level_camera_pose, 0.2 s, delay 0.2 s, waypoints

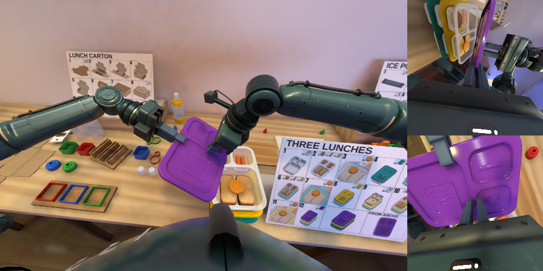R 25 337 288, -42 90 14, 32 0 95, 10. L -66 307 291, 86 43 -29, 41 -90 -13, 6. Base. Head 6 45. Camera 576, 0 70 71, 100 0 0
R506584322458590514532500595010 L484577323586543471541410487006 B500500500 E500500

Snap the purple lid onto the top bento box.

R506584322459590513532500595000 L483577323586543471540410486026
